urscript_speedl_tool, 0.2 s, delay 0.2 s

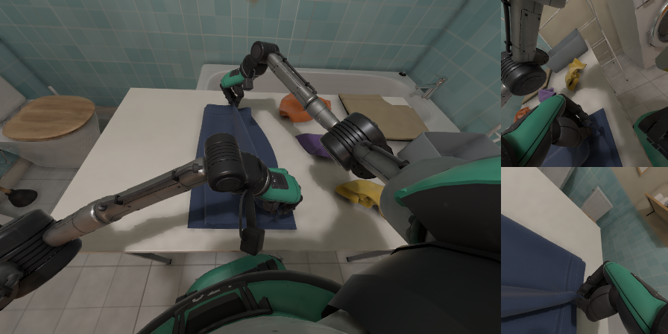R -46 414 568, 4 99 16, -96 -1 28, 0, tips 16 33 124, 21 48 125, 3 47 126, -12 48 122, -27 49 109. L 79 389 142, 0 100 -1, -98 0 -21, 0, tips 16 -42 124, 21 -56 126, 2 -52 127, -13 -47 122, -27 -49 110. Base. Head -20 49. Camera 468, 4 83 55, 100 -5 0

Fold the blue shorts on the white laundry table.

speedl(in_tool([-0.003, -0.008, 0.024, 0.00, 0.00, 0.00]), a=5) # right
rq_move(255) # right
set_thumb([0.000, 0.000, 0.000]) # right
set_index([0.000, 0.000, 0.000]) # right
set_middle([0.000, 0.000, 0.000]) # right
set_ring([0.000, 0.000, 0.000]) # right
set_little([0.000, 0.000, 0.000]) # right
speedl(in_tool([0.005, -0.016, 0.065, 0.00, 0.00, 0.00]), a=5) # left
rq_move(255) # left
set_thumb([0.000, 0.000, 0.000]) # left
set_index([0.000, 0.000, 0.000]) # left
set_middle([0.000, 0.000, 0.000]) # left
set_ring([0.000, 0.000, 0.000]) # left
set_little([0.000, 0.000, 0.000]) # left
set_base([0.000, 0.000, 0.00])
set_head([0.00, 0.00])
